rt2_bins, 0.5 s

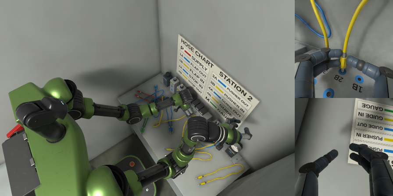R 645 -297 513, 82 0 -57, -15 97 -21, 24, tips 0 -21 145, 12 20 147, -12 20 147. L 684 33 38, 8 -42 -90, 2 91 -42, 7, tips 0 13 128, 12 -11 131, -12 -12 131. Base. Camera 212 -380 1277, 22 48 -85, 83 -54 -10

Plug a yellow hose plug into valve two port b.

0 128 128 128 128 128 128 207 128 128 128 128 128 128 128 128 128 130 128 128 128 128 128 255 128 128 128 128 128 128 128 128 128 128 128 128
